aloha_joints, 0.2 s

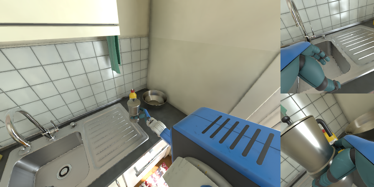R joints -18 26 1 113 6 -14 103, 534 -321 169, 78 59 -21, 60 -80 -1, 73, tips 14 1 125, 20 88 125, 4 89 125. L joints -27 30 -1 141 42 -59 25, 368 187 153, 7 -50 -86, -100 0 -9, 60, tips 15 -9 125, 21 -84 126, 4 -84 125. Torso joints 804. Base. Head -38 36. Camera 121 -55 710, 64 -50 -59, -62 -79 0
[-0.467, 0.531, -0.013, 2.457, 0.737, -1.032, 0.441, 0.62, 0.015, -0.009, 0.125, 0.021, -0.084, 0.126, 0.004, -0.084, 0.125, -0.315, 0.454, 0.011, 1.973, 0.105, -0.250, 1.797, 0.76, 0.014, 0.001, 0.125, 0.020, 0.088, 0.125, 0.004, 0.089, 0.125, 0.804, 0.000, 0.000, 0.000, -0.663, 0.628]

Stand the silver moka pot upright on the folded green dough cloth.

[-0.469, 0.531, -0.012, 2.457, 0.738, -1.031, 0.440, 0.63, 0.015, -0.009, 0.125, 0.021, -0.084, 0.126, 0.004, -0.085, 0.125, -0.396, 0.639, -0.066, 2.066, 0.210, -0.167, 1.814, 0.61, 0.016, 0.036, 0.124, 0.020, 0.061, 0.122, 0.005, 0.073, 0.123, 0.804, 0.000, 0.000, 0.000, -0.663, 0.629]
